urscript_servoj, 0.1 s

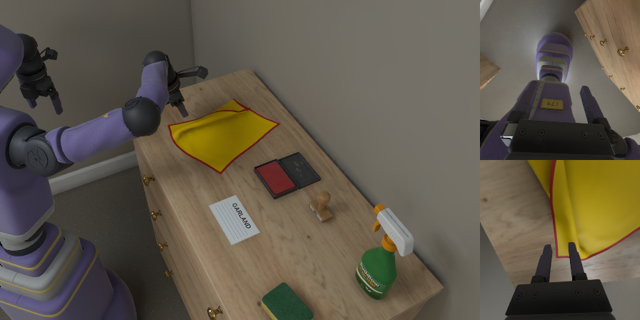R joints -20 119 29 100 96 -78 77, 392 -346 924, 19 -23 -95, -78 -63 0, 26. L joints 120 8 -69 114 119 -102 113, 224 -34 988, 0 0 -100, 0 -100 0, 68. Torso joints 235. Camera -471 -773 1756, 65 19 -74, 30 -95 1
servoj([-0.3457, 2.0707, 0.5099, 1.7532, 1.6831, -1.3625, 1.3423]) # right
rq_move(158) # right
servoj([2.0941, 0.1450, -1.1977, 1.9894, 2.0799, -1.7864, 1.9692]) # left
rq_move(0) # left
set_torso([0.235])

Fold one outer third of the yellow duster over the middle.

servoj([-0.3439, 2.0666, 0.4991, 1.8539, 1.7037, -1.3683, 1.4895]) # right
